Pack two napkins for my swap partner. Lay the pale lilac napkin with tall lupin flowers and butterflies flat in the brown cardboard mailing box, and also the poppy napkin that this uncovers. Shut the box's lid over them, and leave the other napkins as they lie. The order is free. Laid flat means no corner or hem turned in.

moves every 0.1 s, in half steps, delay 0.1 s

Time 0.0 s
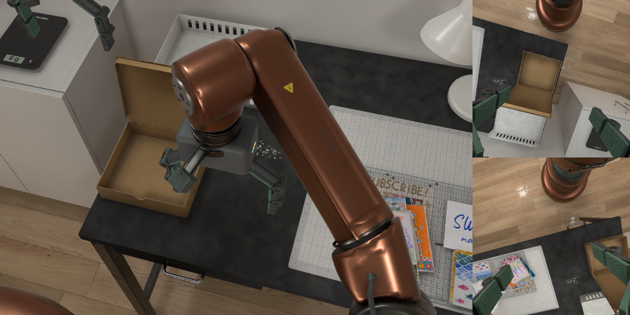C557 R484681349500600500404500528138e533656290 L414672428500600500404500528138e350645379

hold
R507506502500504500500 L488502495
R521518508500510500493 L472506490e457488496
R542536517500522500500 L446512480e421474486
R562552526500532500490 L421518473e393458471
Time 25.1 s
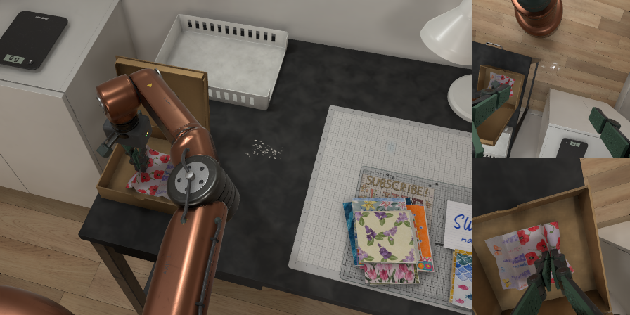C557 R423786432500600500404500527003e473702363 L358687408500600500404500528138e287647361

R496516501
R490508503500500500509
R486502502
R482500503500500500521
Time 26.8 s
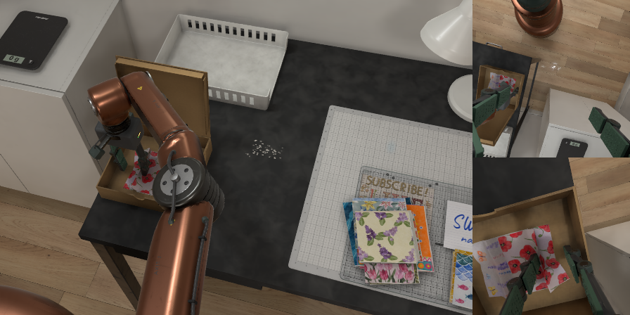C557 R417788433500600500404500528050e467704364 L358687408500600500404500528138e287647361

R513484496
R517488495499500498486
R521494494
R519500494499498496470
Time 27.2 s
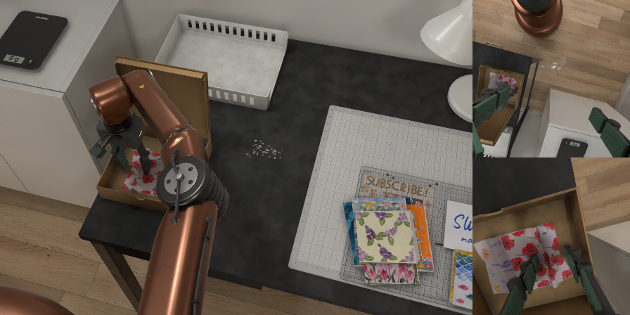C557 R419786433500600500404500528047e469703364 L358687408500600500404500528138e287647361

R515502495498500494500
R512506497498500494500
R506508498
R502510499
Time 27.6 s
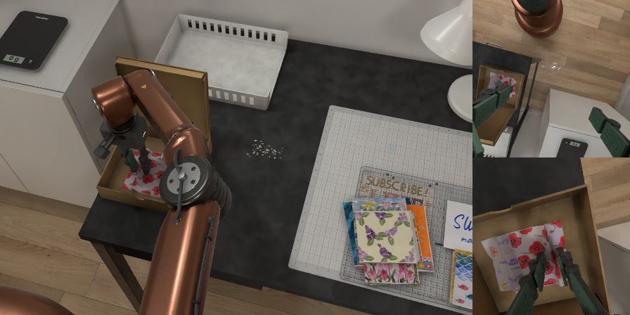C557 R422787432503600499404503527020e470703364 L358687408500600500404500528138e287647361

R501512498
R499510498
R496506499
R490504503500500500511
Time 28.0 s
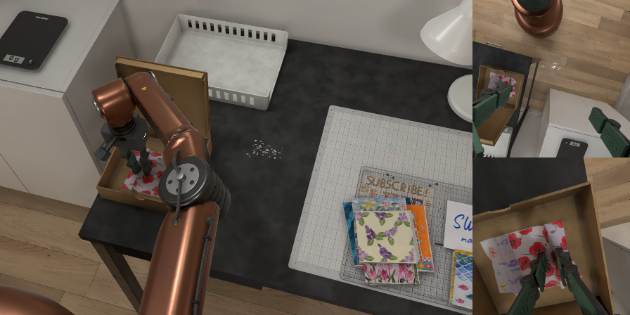C557 R422788432504600499404504527019e469703364 L358687408500600500404500528138e287647361

R487504504
R484502503501500502523
R484502503
R486504502501500502522
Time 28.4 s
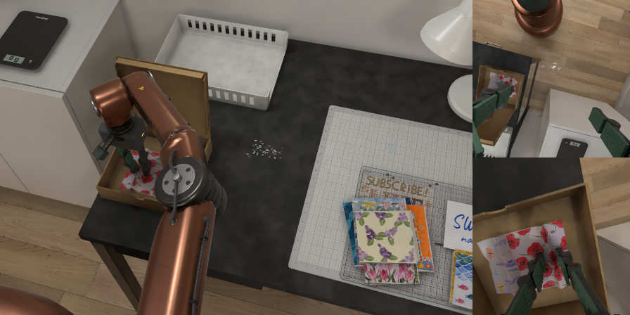C557 R420788433503600499404503527035e467704364 L358687408500600500404500528138e287647361

R488504503501500502500
R492504502
hold
hold
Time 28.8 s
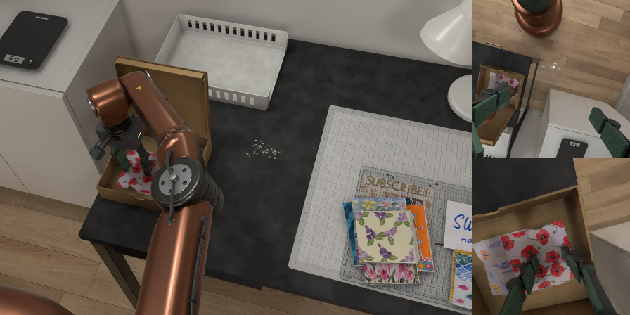C557 R418788433502600499404503528053e466704364 L358687408500600500404500528138e287647361

hold
R499492498501498504500
R501480498502498506500
R504464499
